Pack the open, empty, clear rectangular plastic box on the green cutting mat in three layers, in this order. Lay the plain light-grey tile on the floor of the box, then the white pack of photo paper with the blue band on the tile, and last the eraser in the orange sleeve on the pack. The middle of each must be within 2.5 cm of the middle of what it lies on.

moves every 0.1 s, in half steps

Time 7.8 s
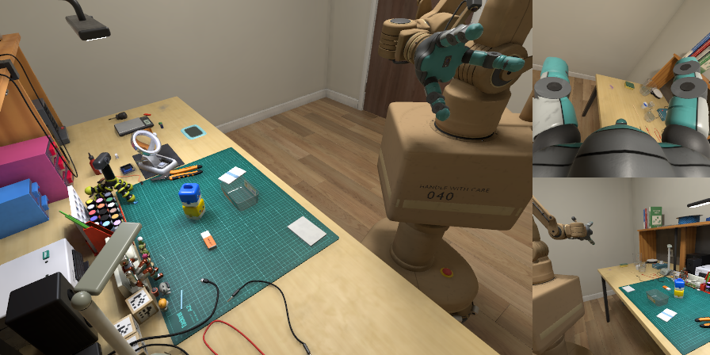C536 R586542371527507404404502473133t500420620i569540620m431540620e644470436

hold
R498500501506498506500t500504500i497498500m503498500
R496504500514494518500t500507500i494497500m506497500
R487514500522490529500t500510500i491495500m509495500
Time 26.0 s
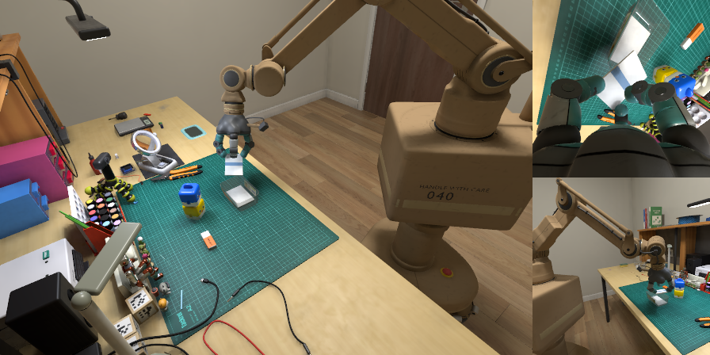C536 R466613432489594468420472447038t500465619i514508611m468518620e562509441

R504490466525452496500
R507494462526452493500
R508496455526454493500
R508500446520464494500
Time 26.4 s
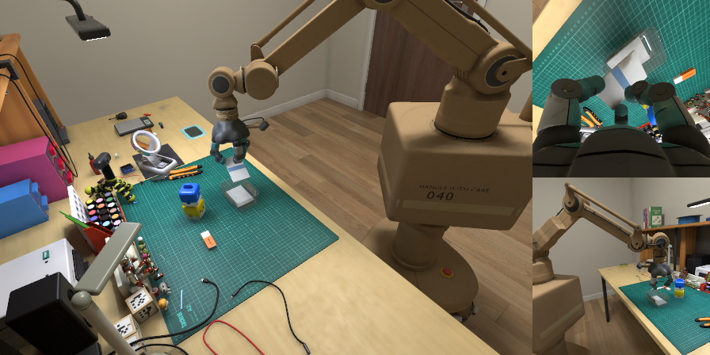C536 R468611422503599487447490415038t500465619i514508611m468518620e561511433

R508506443513476495500
R508516455507488496500
R507522471
R504516486500500500500
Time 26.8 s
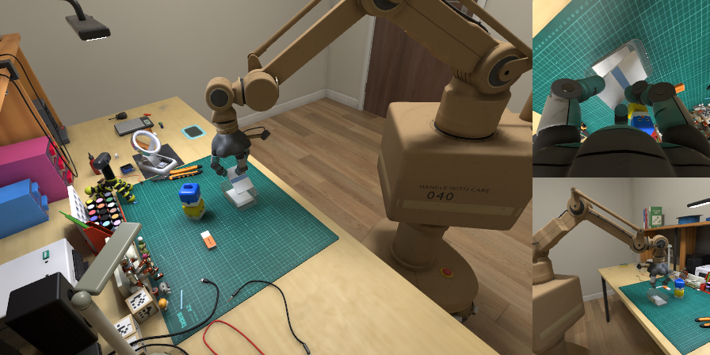C536 R469615414506599492454495411038t500465619i514508611m468518620e560513427

hold
hold
hold
R499516503
R499532503
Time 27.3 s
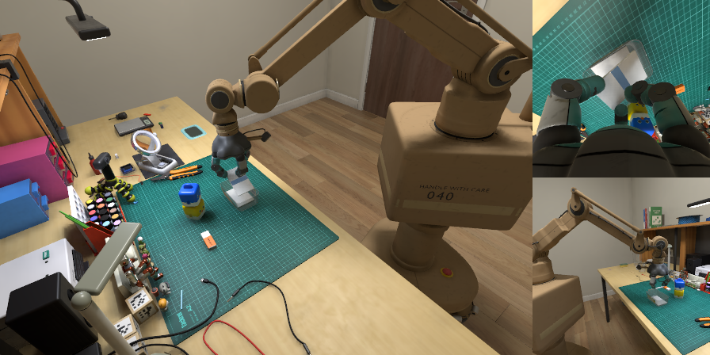C536 R469616414506599492454495411038t500465619i514508611m468518620e559514427

R498538501
R500538500
R500530500
R500522500
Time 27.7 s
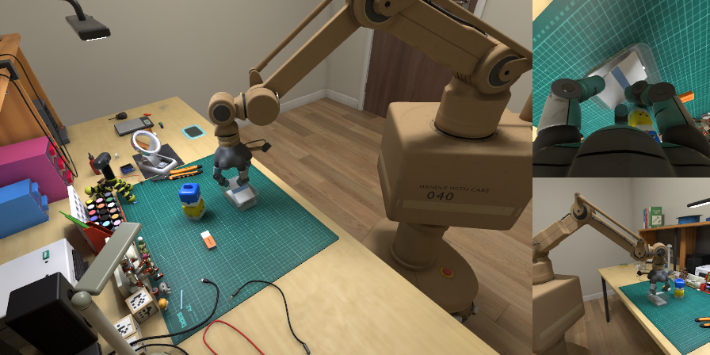C536 R469625414506599492454495411038t500465619i514508611m468518620e557519427

R500514500
R500508500
hold
hold
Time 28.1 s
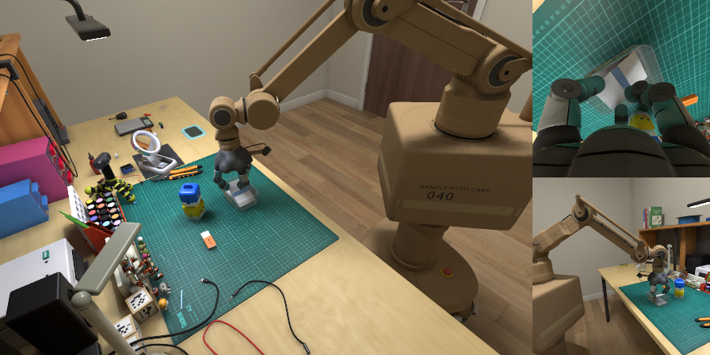C536 R469627414506599492454495411038t500465619i514508611m468518620e556521427

hold
R500496500t500513494i501501501m518489489
Rt500504497i510506505m509495495
R501496502t500495500i520512508m498501499
R499496503t500491501i522513508m494504500
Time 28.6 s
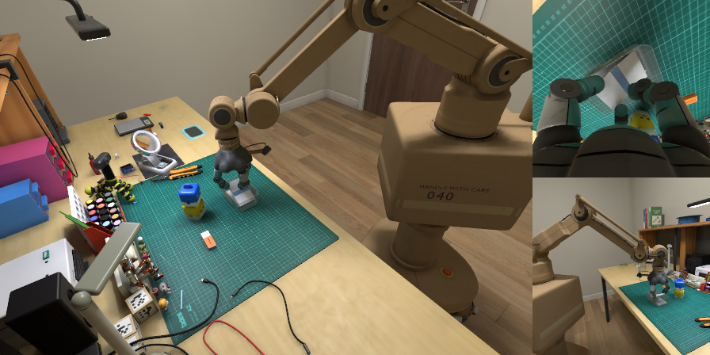C536 R469627414506599492454495411044t500464619i521512615m469518619e556520427

R498488501t500491501m492505501
R498482501t500494501i510506502
Rm497502500
R500496500
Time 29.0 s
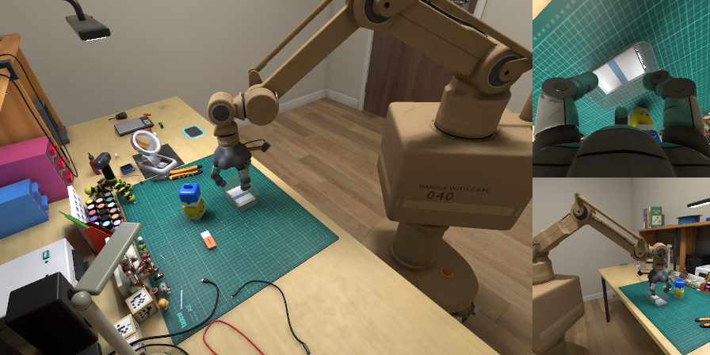C536 R468624414506599492454495411066t500456620i536521620m462522620e557519427

R500498500
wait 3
Rt500499501i502501501m498501501
Rt500490503i509505503m491505503
Rt500478503i519511503m480512503
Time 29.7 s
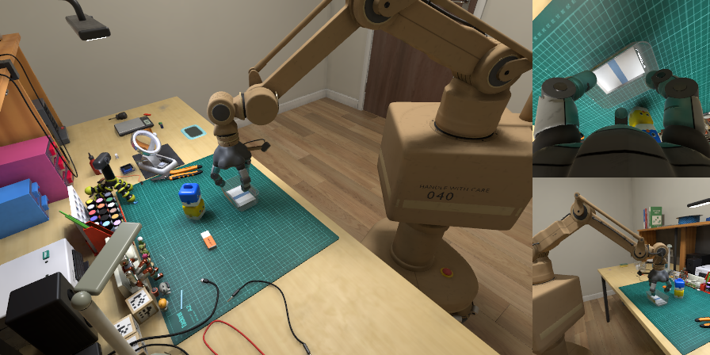C536 R468624414506599492454495411072t500454621i540523621m460523620e557519427

Rt500469500i525514501m473516500
Rt500475498i523513498
Rt500484496i517510496m484509496
Rt500492497
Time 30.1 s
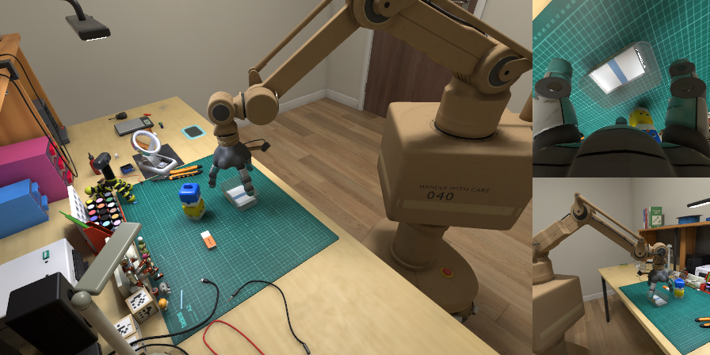C536 R468624414506599492454495411133t500423621i566538621m433538621e557519427

hold
hold
R500472500t500504500i497499500m503498500
R500442500501498502500t500508500i494497500m506496500
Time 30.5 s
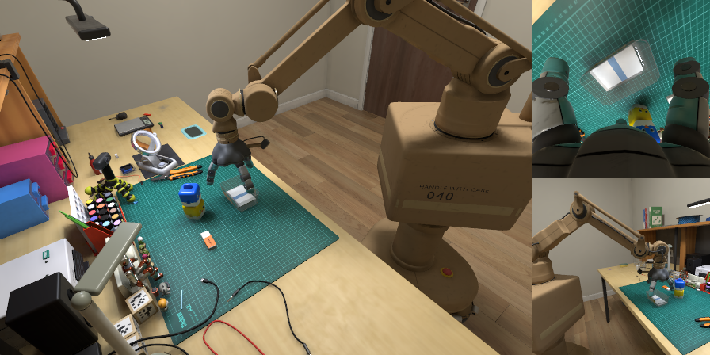C536 R468620414506600492454495411133t500422620i568539620m433539620e558518427

R499416498506492503500t500511500i491495500m509495500
R494402492512484505500t500511500i491495500m510495500
R490400481516476509500t500511499i491495499m509495499
R491404471523468513500t500511500i491495500m509495500
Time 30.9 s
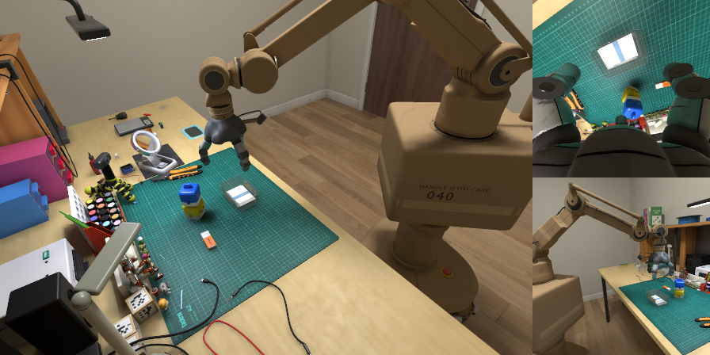C536 R467599411501600502468502405109t500436620i557533620m444533620e564507425

R490412460527462513500t500511500i491495500m510494500
R485420451528460514500t500511500i491495500m510494500
R480432441528456514500t500512500i491495500m510494500
R475448432531454511500t500512498i491495499m510494499
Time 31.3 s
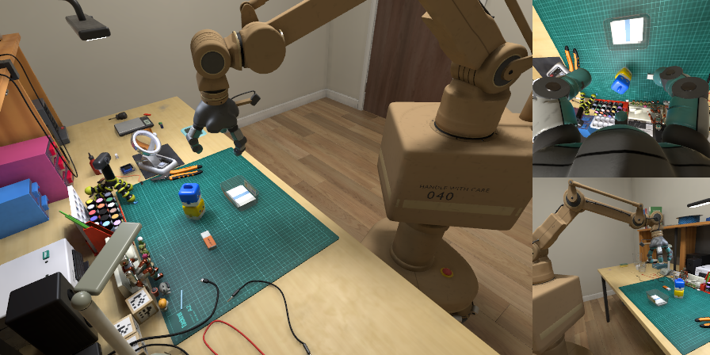C536 R463583400487597521498521402085t500449620i547527620m454527620e570502418

R469480421532452510500t500512496i490494499m510494497
R466514419531452511500t500512493i490494496m510494494
R468542424530454509500t500511491i490494493m510494492
R476562434528454506500t500511493i490494491m510494492
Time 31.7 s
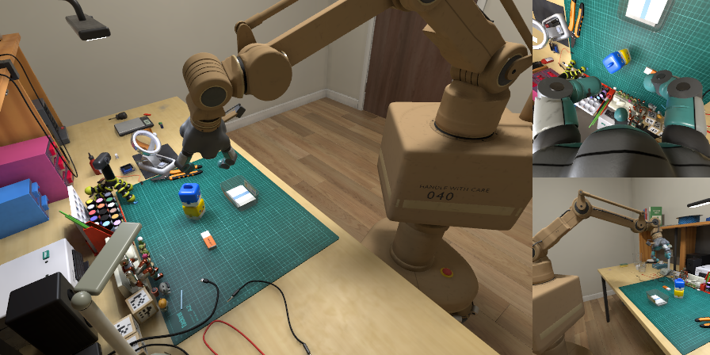C536 R457585386473590534525541412061t500461613i537522617m464521615e568509407

R480580441525456505500t500505496i490494493m505497496
R483592448524460503500t500504499i495497496m505497497
R484600457522464502500i496498498m504498499
R484604466518468500500t500502499i499500499m502499499
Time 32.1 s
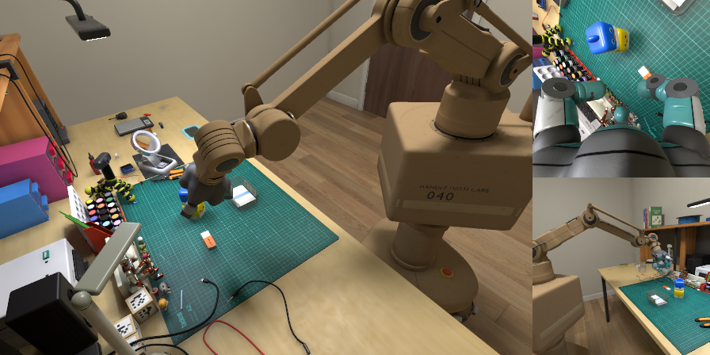C536 R452608373459582540551557436045t500468610i529517610m471517610e564522398

R486606474515472499500t500505497i495497496m505497496
R491606480512478498500t500501499i499499499m501499499
R496592488506486499500t500500501i499499500m501500500
R498574496
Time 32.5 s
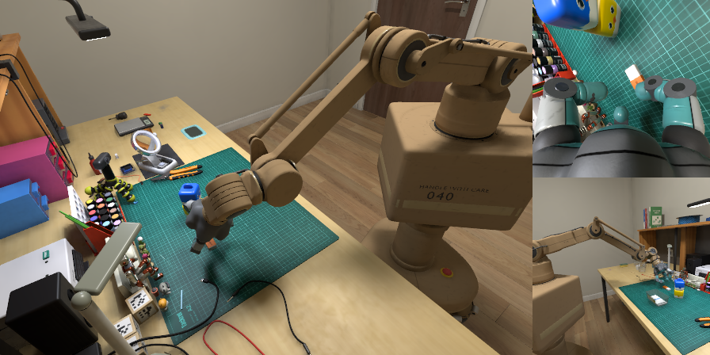C536 R450630369454579540560561448041t500470609i527516609m473515609e559539393

R500552500
R500536500
R502518499
hold
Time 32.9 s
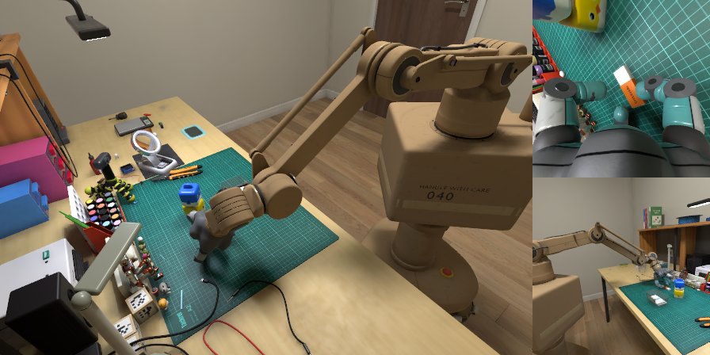C536 R450636369454579540560561448042t500469610i527516609m473516609e558546392

hold
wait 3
R501502502
R501504502
R501506502499500498500
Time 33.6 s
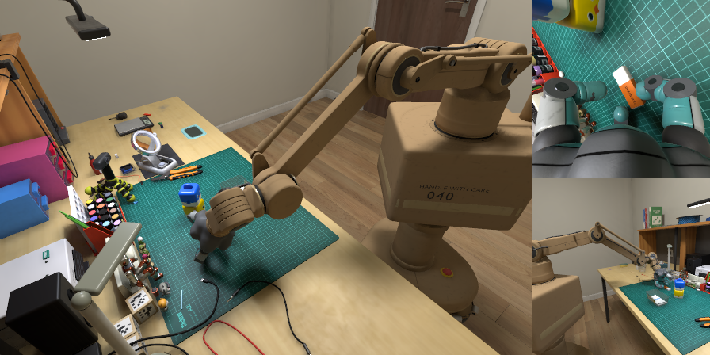C536 R450637369454579540560561448042t500469610i527516609m473516609e558546393

R503508501
R503510501
R501508502
R500498500
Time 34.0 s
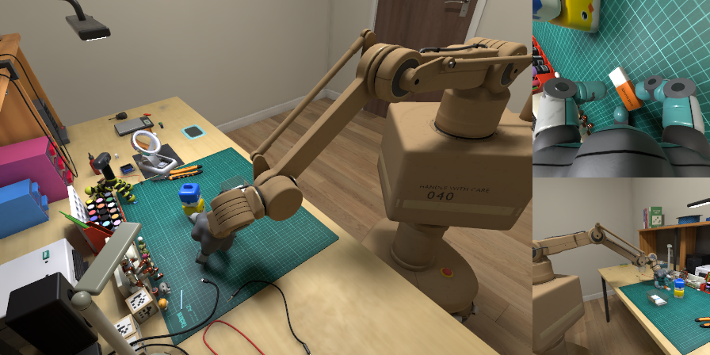C536 R450638370455580540560560448042t500469610i527516609m473516609e558547393

hold
R500500500
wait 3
R500502500t500501500
R500504500t500505500i497498501m503498501
R500506500t500508500i494496501m506496501
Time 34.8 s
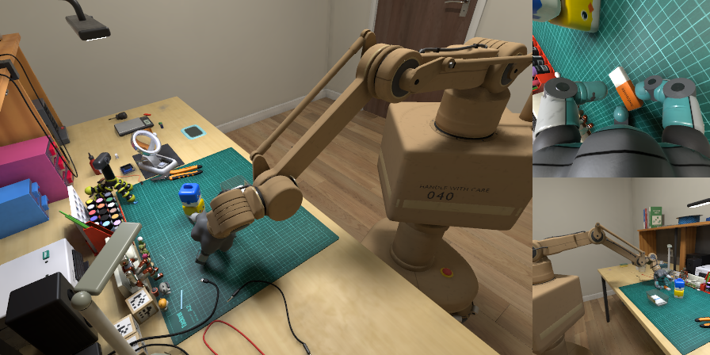C536 R450639370455580539560560448040t500470610i527515609m473515609e558547393

Rt500510499i491495500m509495500
R500508500t500511499i489493502m511493502
R501508502t500507500i490494501m510494501
Rt500500499i498499497m502499497
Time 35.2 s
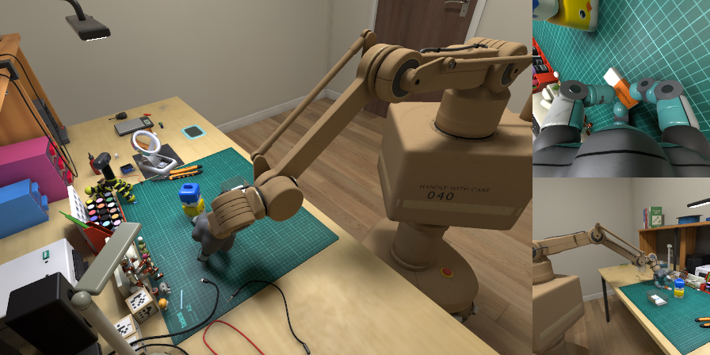C536 R451639369455580539560560447023t500481609i520512613m480512613e558547392

Rt500500497i495497491m505497491
Rt500502495i492495487m508495487
Rt500503495
Rm509495491
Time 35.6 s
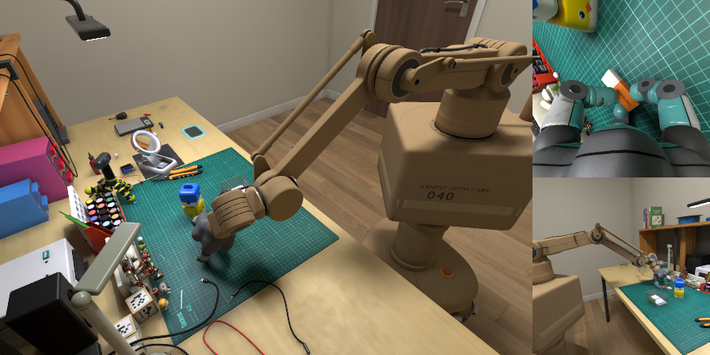C536 R451639370455580539560560447023t500482606i521512611m479512610e558547393

Rt500501499
hold
Rt500500501
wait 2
R498494501
R498480501
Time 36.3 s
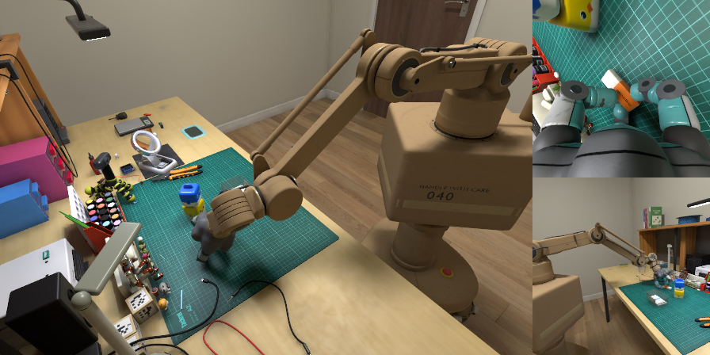C536 R451638370455580539560560447023t500483605i521512610m479512610e558547393

R499458503
R501440506500502500500
R507426512498506496500
R511414521495510491500
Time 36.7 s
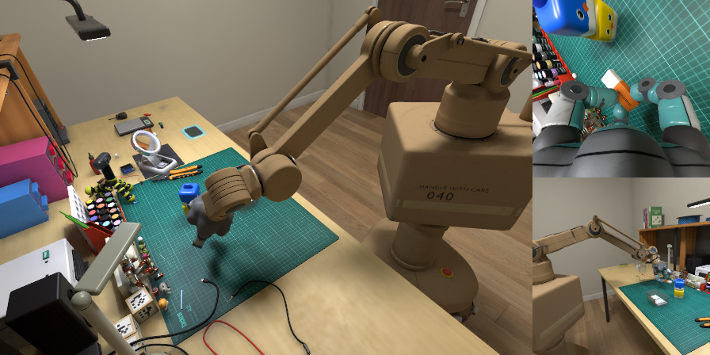C536 R451624371458581540560558445023t500483605i521512610m479512610e560537394

R516412534492512489500
R519416544488512486500
R522426558484512483500
R526438570483514482500
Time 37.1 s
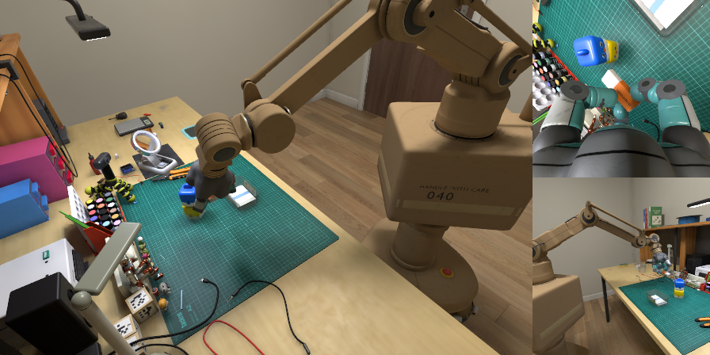C536 R456607382471589535560545434023t500483605i521512610m479512610e563521402

R528456578481514481500
R530472582476512481500
R531492583474512480500
R533510582474512480500
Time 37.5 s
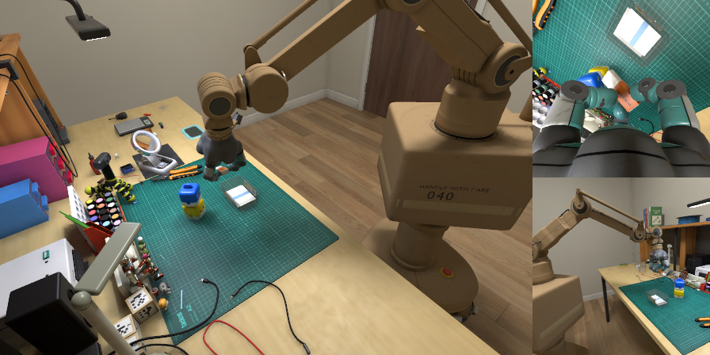C536 R463603400487597520558524422023t500483605i521512610m479512610e565510414

R528528574474510482500
R525544564474508482500
R518556551476506485500
R513560541483506489500
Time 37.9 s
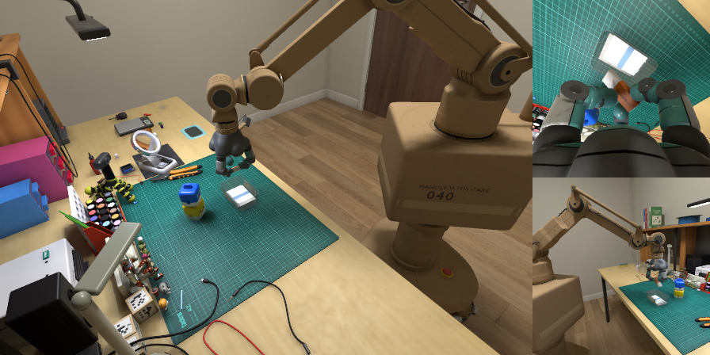C536 R467611412498600504556504417023t500483605i521512610m479512610e562510424

R509552525490504494500
R506542511
R504522503
hold
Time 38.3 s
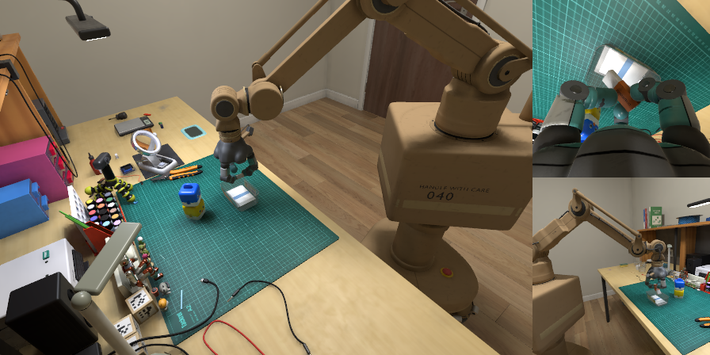C536 R469620415501600499554499416023t500483605i521512610m479512610e559514426

hold
R500500500
hold
hold
hold
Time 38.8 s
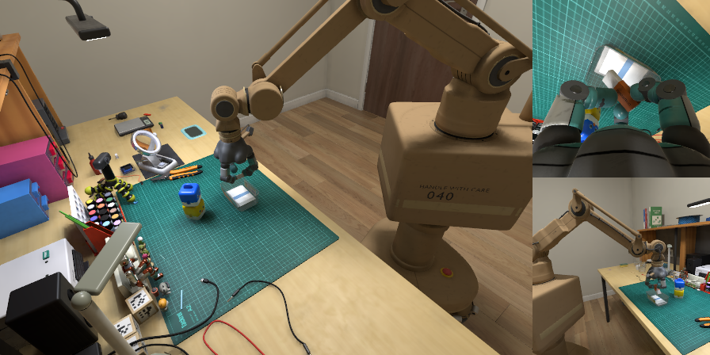C536 R469620415501600499554499416023t500483605i521512610m479512610e559515426

R500514500
R497528499
R496536497
R496534497
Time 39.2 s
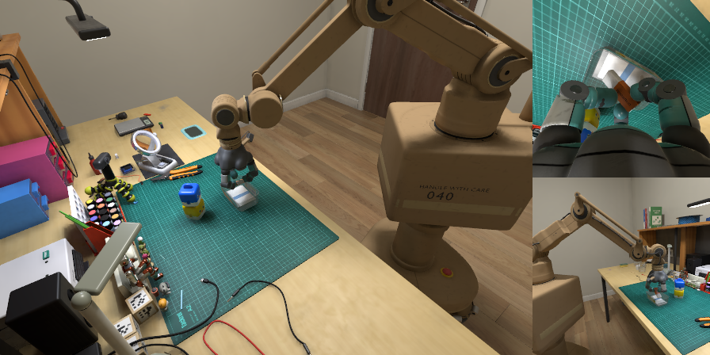C536 R468627415501600499554499416023t500483605i521512610m479512610e557518426

R496528497
R499520498
R500514500
R500508500
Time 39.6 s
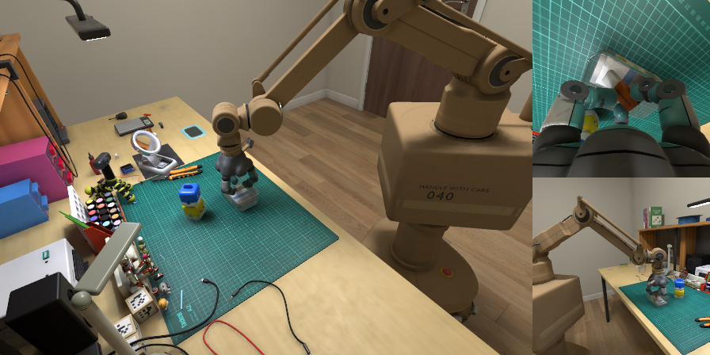C536 R468631415501600499554499416023t500483605i521512610m479512610e556522425

hold
R500500500
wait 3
R500498500t500497501i493496493m506496494
R500496500t500491503i499500497m500500498
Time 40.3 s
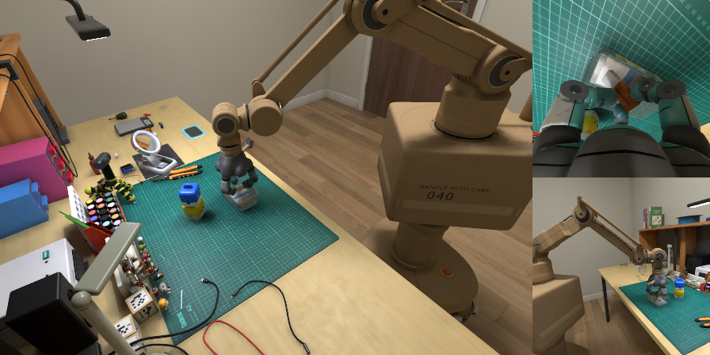C536 R468631415501600499554499416024t500482605i521512610m479512609e556522425

R500494500t500487504i504503499m496503500
Rt500489504i505503500m495503501
Ri506503501m494503501
Rt500497501i503502501m497502501
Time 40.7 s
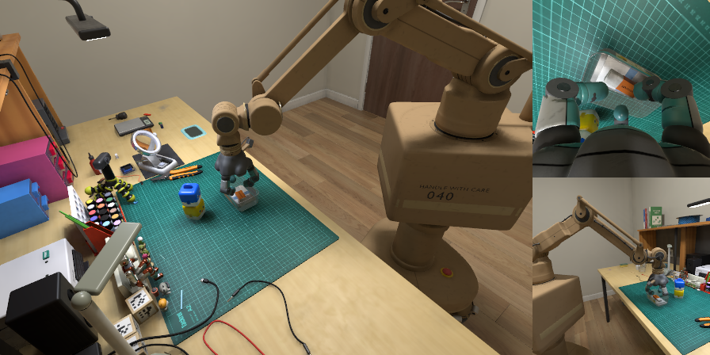C536 R468630415501600499554499416039t500470610i526515609m474515610e556521425

hold
R502496499t500498500i501501500m499501500
R502480499t500495500i504502500m496502500
R501460497501500502500t500492503i507504503m493504503
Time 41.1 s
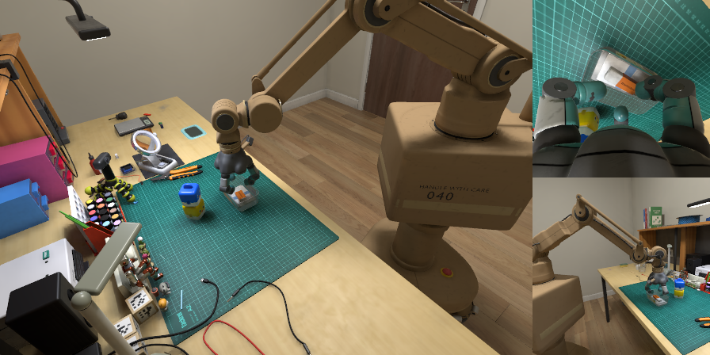C536 R468627415501600499554499416044t500467610i528516610m472516610e556520425

R502436499499500512500t500490506i509505506m491505506
R506418499498500522500t500490508i510506509m490506509
R514412501497500529500t500488507i510506507m489506507
R521414500496500531500t500488505i511506505m489506505
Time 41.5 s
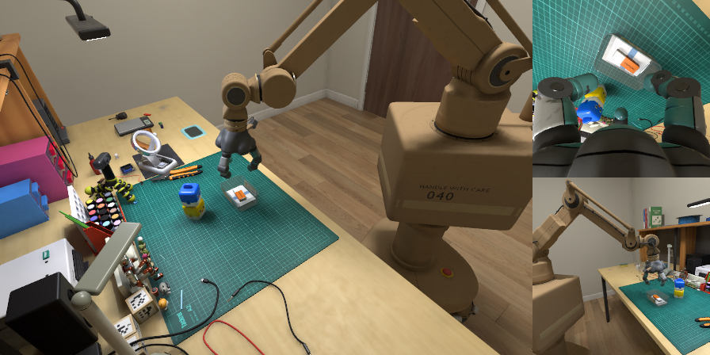C536 R469612414487599498554506416066t500457617i537521617m463522618e566505426

R530418502497500533500t500488502i511507502m489506502
R540424506497500533500t500488501i512507501m489506501
R549432510496500536500t500488500i512507500m489507500
R550442512496500536500t500488500i511507500m489507500
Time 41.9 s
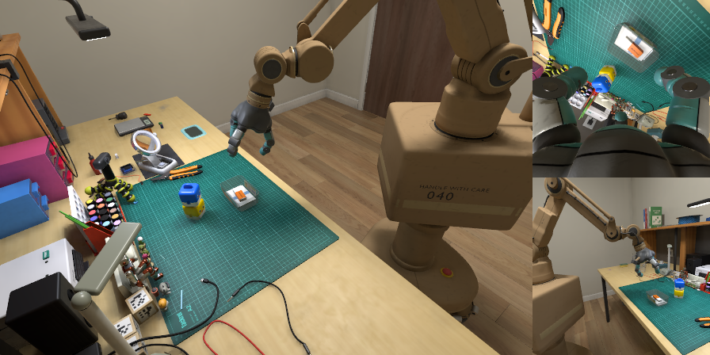C536 R479594416458591496550519416097t500441620i551530620m449529620e583488428

R537464510496500531500t500488500i511506500m489507500
R522486507497500524500t500488500i511506500m489507500
R508498502t500488500i511506500m489506500
Rt500488500i509505500m491505500
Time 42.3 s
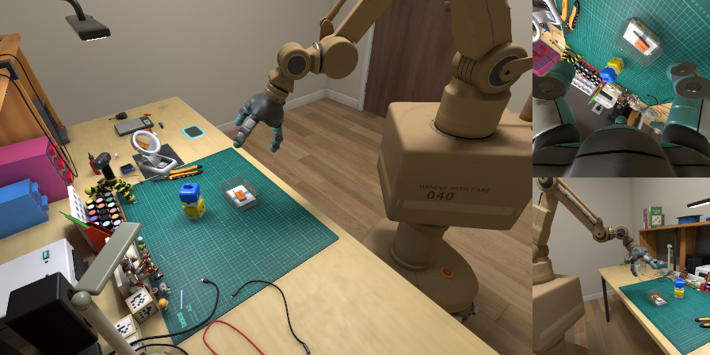C536 R483591417446584494547525415127t500426620i564537620m436537620e592482430

R500500500500500500500i507504499m493504499
hold
Ri502501500
hold
hold
